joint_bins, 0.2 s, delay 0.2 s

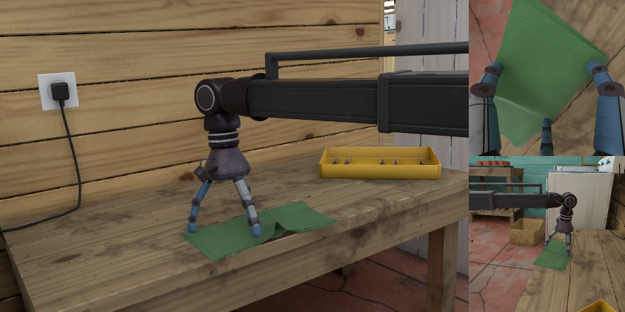R joints -60 218 218 1 -95 15, 475 743 438, -6 -5 -100, 71 70 -8, 142, tips 0 -82 147, 70 37 148, -70 40 147. Torso joints 201. Camera -368 528 762, 95 23 -22, 22 -97 -6

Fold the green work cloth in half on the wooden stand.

129 133 133 128 128 127 241 128 128 128 128 128 128 127 128 127 128
